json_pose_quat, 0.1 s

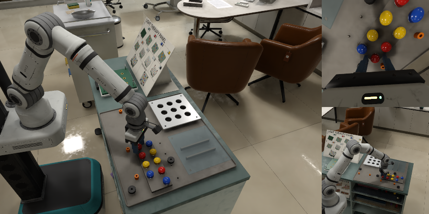R 507 -314 31, 0 0 -100, -58 -81 0, 42. Base. Camera 452 -918 781, 18 73 -66, 97 -22 1
{"arm": {"position": [0.507, -0.314, 0.031], "rotation": [0.001, 0.952, -0.307, 0.000], "gripper": 0.042}, "base": [0.000, 0.000, 0.000]}

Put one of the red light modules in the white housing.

{"arm": {"gripper": 0.002}}
